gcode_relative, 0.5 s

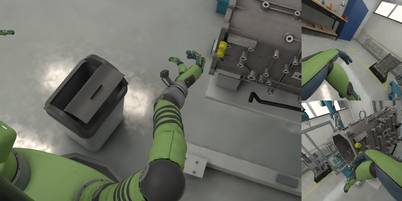R 580 -289 924, 69 45 -56, 57 -82 5, 43, tips 15 12 146, 23 70 144, 6 71 144. L 571 405 806, 79 -39 -47, -43 -90 2, 118, tips 15 27 141, 23 -110 144, 6 -110 144. Camera -130 -413 2358, 35 11 -93, 31 -95 0

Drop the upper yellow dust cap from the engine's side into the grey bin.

T1 G91 G1 X4.3 Y-71.3 Z31.0 A7.1 B-10.1 C-15.6 S43.4
T2 G91 G1 X0.1 Y-0.3 Z0.1
